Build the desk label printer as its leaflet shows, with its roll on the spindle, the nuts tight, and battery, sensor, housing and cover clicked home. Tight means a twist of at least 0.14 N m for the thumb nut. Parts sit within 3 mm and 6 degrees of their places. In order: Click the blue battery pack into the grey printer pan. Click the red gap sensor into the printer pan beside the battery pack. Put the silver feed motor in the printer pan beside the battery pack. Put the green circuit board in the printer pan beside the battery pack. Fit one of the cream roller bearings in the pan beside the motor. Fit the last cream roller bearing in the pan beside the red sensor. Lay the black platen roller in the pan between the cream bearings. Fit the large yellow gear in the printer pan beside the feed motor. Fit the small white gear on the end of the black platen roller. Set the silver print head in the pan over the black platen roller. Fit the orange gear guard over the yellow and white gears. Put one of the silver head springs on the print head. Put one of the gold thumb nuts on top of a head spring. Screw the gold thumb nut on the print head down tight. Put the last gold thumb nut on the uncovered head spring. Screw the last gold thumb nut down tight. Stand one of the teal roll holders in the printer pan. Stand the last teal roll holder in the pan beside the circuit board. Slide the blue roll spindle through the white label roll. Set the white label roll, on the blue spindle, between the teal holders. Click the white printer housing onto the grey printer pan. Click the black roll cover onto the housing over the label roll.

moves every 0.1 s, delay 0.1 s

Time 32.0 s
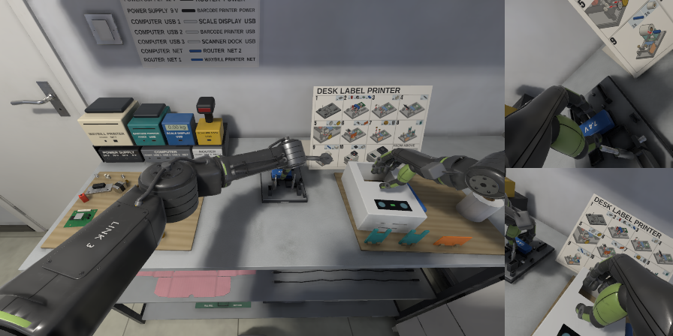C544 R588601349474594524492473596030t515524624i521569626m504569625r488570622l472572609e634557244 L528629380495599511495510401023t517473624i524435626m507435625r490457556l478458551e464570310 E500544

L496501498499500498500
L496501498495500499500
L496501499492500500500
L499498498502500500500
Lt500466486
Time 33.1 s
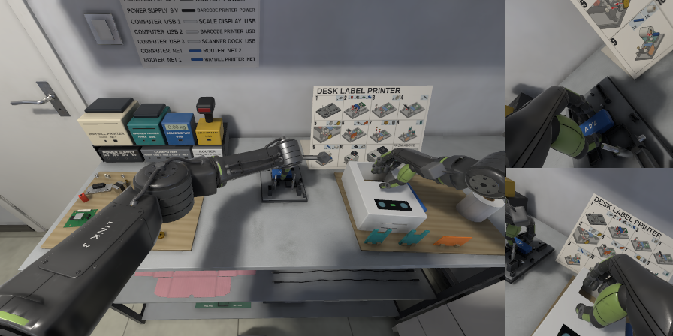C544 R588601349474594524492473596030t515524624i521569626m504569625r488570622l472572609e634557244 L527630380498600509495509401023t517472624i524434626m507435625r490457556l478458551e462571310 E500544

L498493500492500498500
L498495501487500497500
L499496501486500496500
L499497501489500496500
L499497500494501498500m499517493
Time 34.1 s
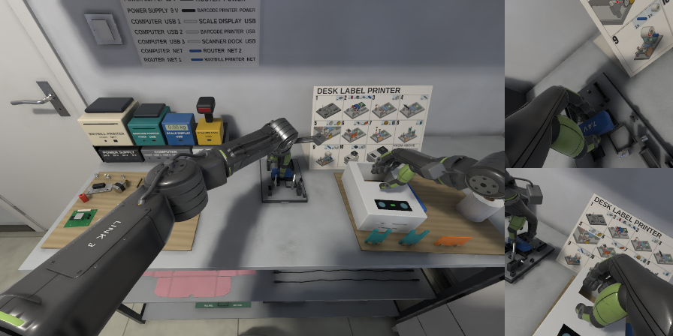C544 R588601349474594524492473596030t515524624i521569626m504569625r488570622l472572609e634557244 L527627380504599487494487401023t514472624i524435626m507434626r490457556l478458551e468569309 E500544

L499498498503494502500
L501497497505493502500
L501498497505492502500t505466486i497518494
L499501498503494501500
L498503499
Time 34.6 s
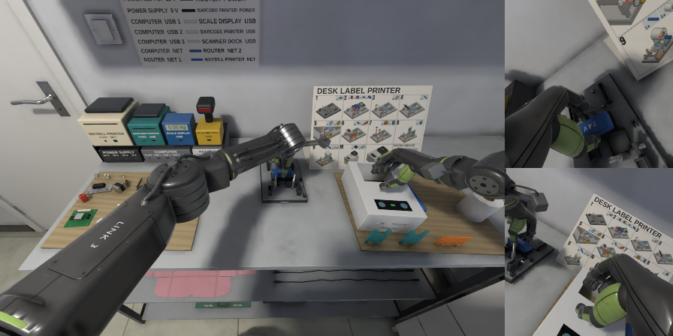C544 R588601349474594524492473596030t515524624i521569626m504569625r488570622l472572609e634557244 L528628380502600494507494400023t514472624i524435626m507434626r490457556l478458551e469569308 E500544

L497502499
L496500498500500501500
L497500498500500503500
L498500499501500504500
L498500500501500504500
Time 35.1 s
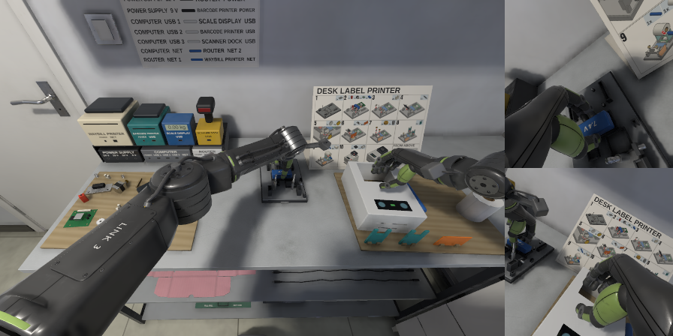C544 R588601349474594524492473596030t515524624i521569626m504569625r488570622l472572609e634557244 L528629380499600495508495400023t515472624i524435626m507434626r490457556l478458551e470569308 E500544

L498500501501500502500
L498500500504500501500
L499501498507500500500
L499501497507500500500
L499501496506500500500
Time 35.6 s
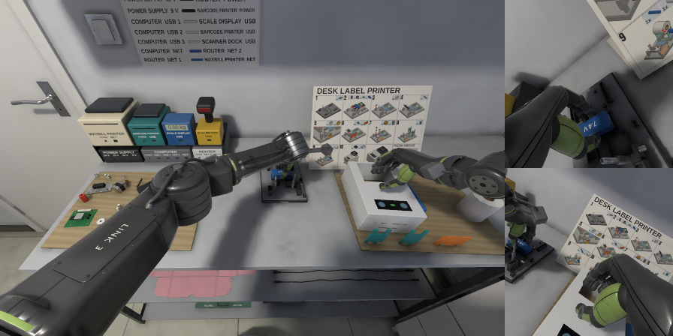C544 R588601349474594524492473596030t515524624i521569626m504569625r488570622l472572609e634557244 L528630381496600502507503400023t514472624i524435626m507434625r490457556l478458551e471570308 E500544

L499501497
hold
Lt506466486i498519493m498517492
hold
L499498499500500500500
hold
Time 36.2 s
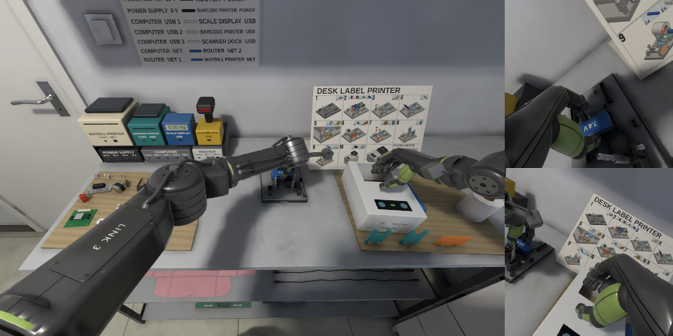C544 R588601349474594524492473596030t515524624i521569626m504569625r488570622l472572609e634557244 L527630380496600506507507400023t515472624i525435626m506434625r490457556l478458551e468571308 E500544

hold
hold
Lt505470489i497516495m499515495
Lt502487497i499507498m500506498
Lt500501500i500499500m500499500
Lt500503500i500497500m500497500
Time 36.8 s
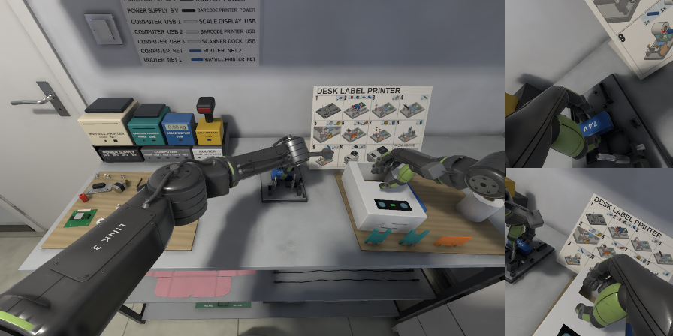C544 R588601349474594524492473596030t515524624i521569626m504569625r488570622l472572609e634557244 L528630380496600506507507400024t514473624i525435626m506433625r490457556l478458551e468571308 E500544

L499499498t500504500i500495500m500495500
Lt501506500i499493500m500494500r500501504l500501503
Lt501504500i499495500
Lt500502500i499498500m500499500r500502507l501502506
Lm500501500l500501504
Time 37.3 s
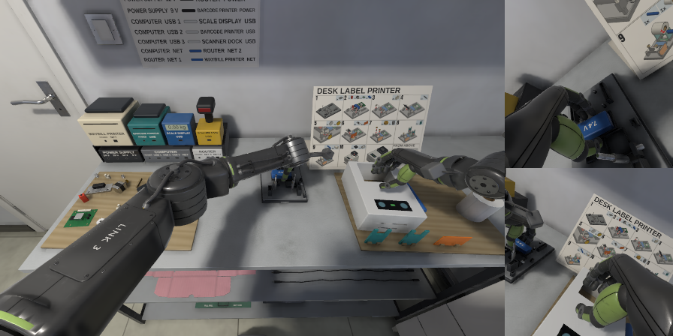C544 R588601349474594524492473596030t515524624i521569626m504569625r488570622l472572609e634557244 L528630380496600506507507400037t515479624i524427626m506426626r490458559l478459553e468571308 E500544

L499496499t500499500i500501499r500500504l500500503
L499492498500500499500r500500502l500500502
L499490498499501499500r500500502
L498489499499501499500
L499492499r500500502l500500501
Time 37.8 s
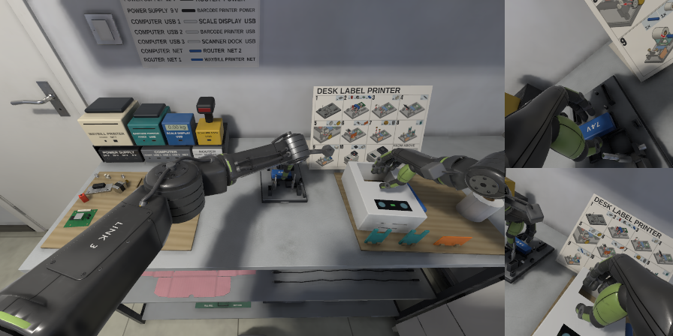C544 R588601349474594524492473596030t515524624i521569626m504569625r488570622l472572609e634557244 L528627380497600505507506400035t515478624i524428625m506428625r490459565l478460558e467570309 E500544

hold
hold
Lt500497500i500502500m500504500r500501500l501501501
Lt500495500i500504500m500505500
Lm500505500
Lt500496500i500504500m500505500
